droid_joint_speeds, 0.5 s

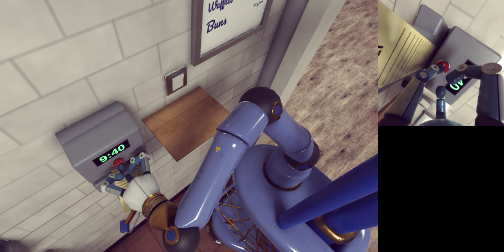R joints -47 36 57 91 -99 98 113, 328 501 54, 95 8 -31, 31 3 95, 9, tips 0 0 147, 16 10 109, -17 9 108. Torso joints 538. Camera 37 509 600, 43 -36 -83, -63 -78 1

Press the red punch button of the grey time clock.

[0.04, 0.00, -0.02, -0.01, -0.01, -0.05, -0.01, 0.93, 0.000, 0.000, 0.000, 0.000, 0.000, 0.000, 0.000, 0.000, 0.000, 0.000]
